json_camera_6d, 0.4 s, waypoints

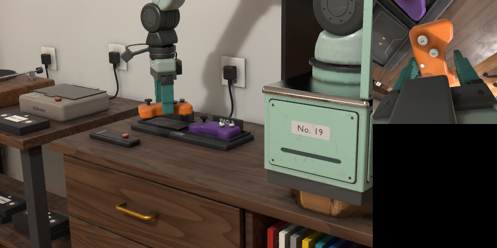R -55 -48 1574, 4 96 27, 23 25 -94, 70. Camera 487, -4 -96 -27
{"arm": {"position": [-0.055, -0.048, 1.574], "rotation": [0.972, -0.098, 0.216, 0.234, 0.251, -0.939], "gripper": 0.070}}

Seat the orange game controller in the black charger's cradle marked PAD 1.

{"arm": {"position": [-0.069, -0.064, 1.633], "rotation": [0.959, 0.047, -0.280, -0.282, 0.271, -0.920], "gripper": 0.060}}
